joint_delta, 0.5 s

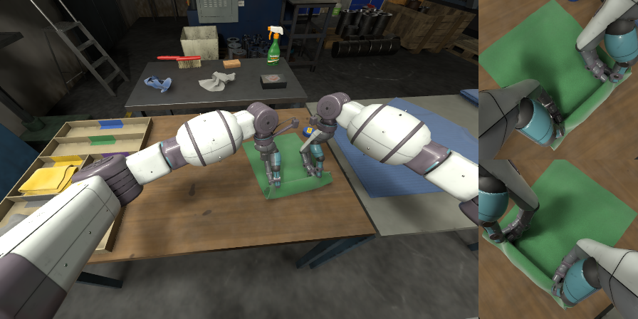R joints 71 54 -52 96 79 -103 16, 576 -345 836, -78 -13 -61, 56 30 -77, 0, tips 24 49 152, 29 70 154, 6 67 153. L joints 85 13 -74 91 77 -93 74, 548 -180 838, -78 -12 -61, -62 11 77, 1, tips 23 -49 152, 28 -71 154, 6 -69 153. Torso joints 454. Base. Head -6 50. Camera 205 -7 1406, 63 -6 -77, -10 -100 0

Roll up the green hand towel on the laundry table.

R519481493468503482492500t501524490i500482493m501496497 L507500502473518504482499t502477491i500518493m500507497 B500500500
